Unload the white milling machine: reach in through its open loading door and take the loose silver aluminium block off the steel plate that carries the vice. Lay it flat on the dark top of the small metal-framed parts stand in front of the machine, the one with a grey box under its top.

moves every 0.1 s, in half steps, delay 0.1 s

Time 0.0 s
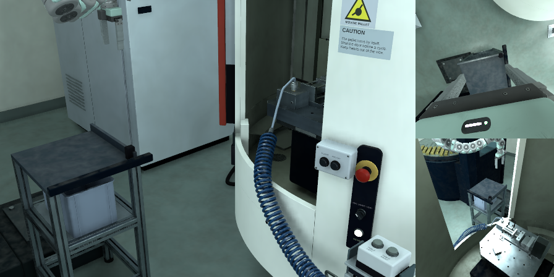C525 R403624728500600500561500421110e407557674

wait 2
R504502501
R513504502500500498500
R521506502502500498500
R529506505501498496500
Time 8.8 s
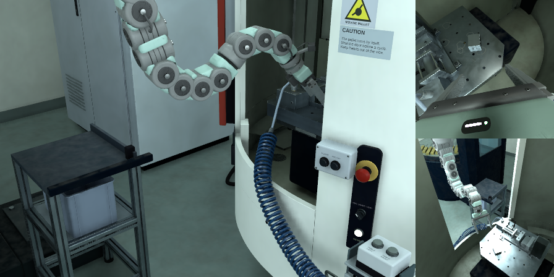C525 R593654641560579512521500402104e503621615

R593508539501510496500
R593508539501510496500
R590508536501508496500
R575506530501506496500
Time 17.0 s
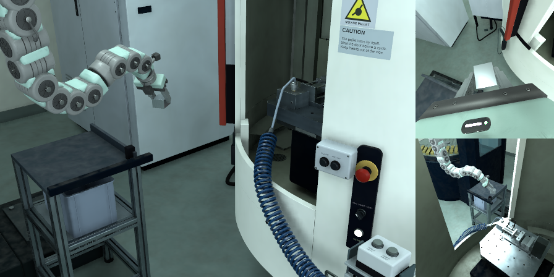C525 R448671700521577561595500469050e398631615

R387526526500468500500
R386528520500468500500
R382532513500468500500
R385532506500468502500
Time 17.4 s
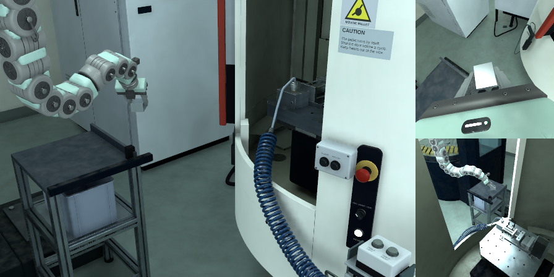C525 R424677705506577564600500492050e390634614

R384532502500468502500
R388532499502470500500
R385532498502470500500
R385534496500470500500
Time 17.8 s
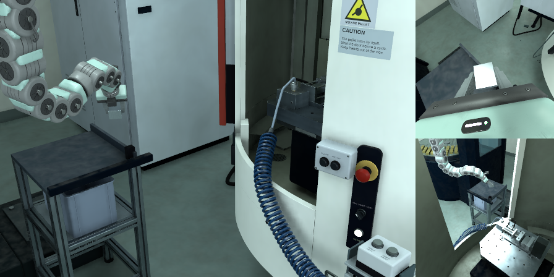C525 R400684706491577564599500514050e382638610

R385536496500470502500
R389544495500468502500
R395552496500468500500
R406564498500472500500
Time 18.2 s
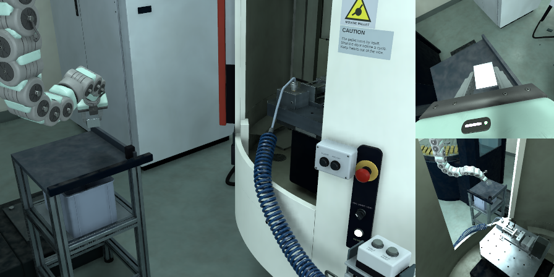C525 R376693705477576560593500536050e375641608

R414574498500478500500
R427586500500484500500
R439588502500488500500
R458580502500492500500
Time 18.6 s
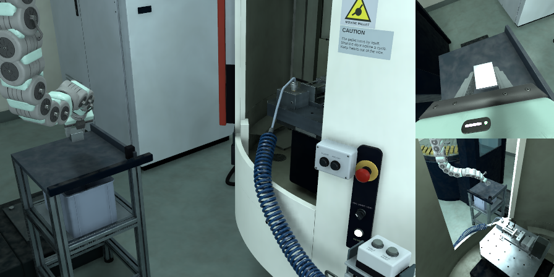C525 R357709705467576555586500551050e372645610

R472566501500494500500
R485542499
R496518501
R500504502500500498500
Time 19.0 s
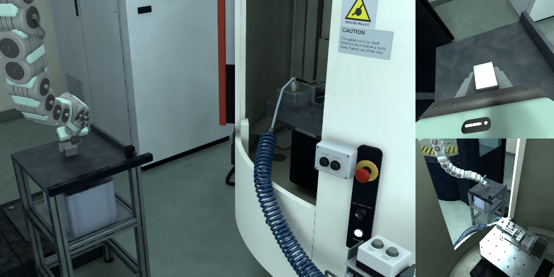C525 R350723706464576554583500555050e371648614

hold
hold
hold
hold
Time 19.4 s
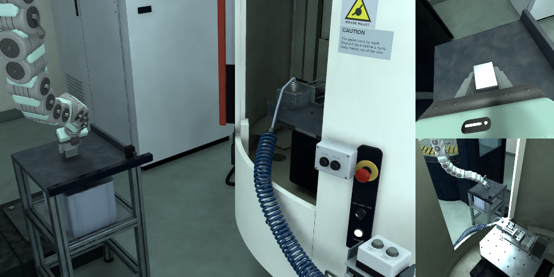C525 R350724706465577554583500555050e371648615

hold
hold
R502498502
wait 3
R500506502
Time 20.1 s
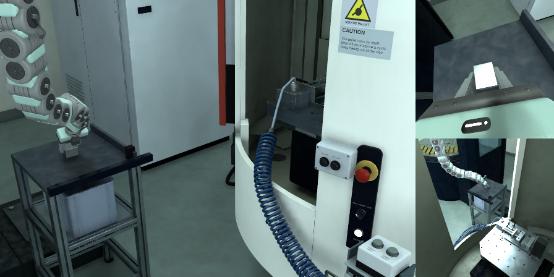C525 R350724706465577554583500555050e371648615

R500514502
R500516500
R500516498
R499516496
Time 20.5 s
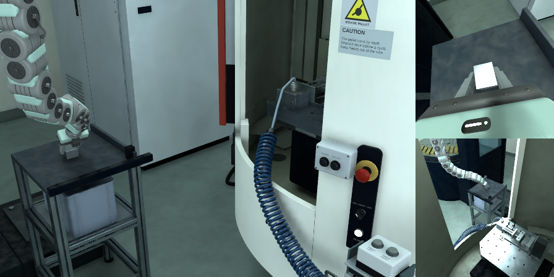C525 R350726707465576554583499555050e371648616

R500512498498500500522
R500506498500500500500
R500506498500500500500
hold
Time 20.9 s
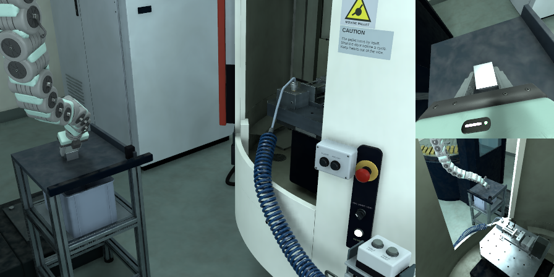C525 R350728706464576554583500555050e371648616

hold
hold
R502500498
hold
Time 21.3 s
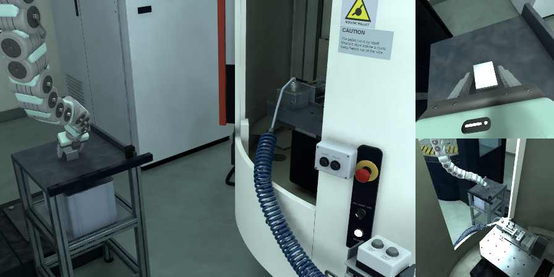C525 R350729706464576554583500555072e372648617

R502496498500500500538
R505474493
R509450486
R513424475
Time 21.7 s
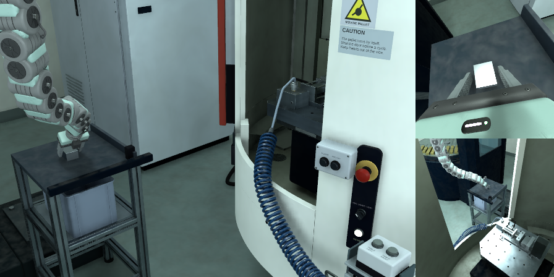C525 R350726706464576554583500555072e371648615

R518404476
R519402474
R516408479
R511432484
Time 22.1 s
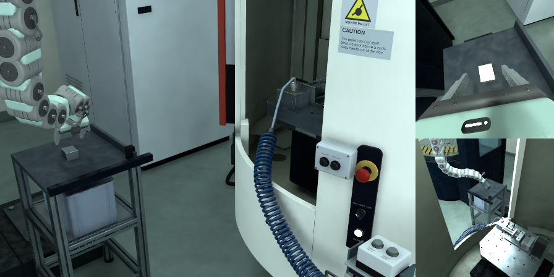C525 R354708700465577554584500555095e370645606

R506456489
R504478497
hold
hold
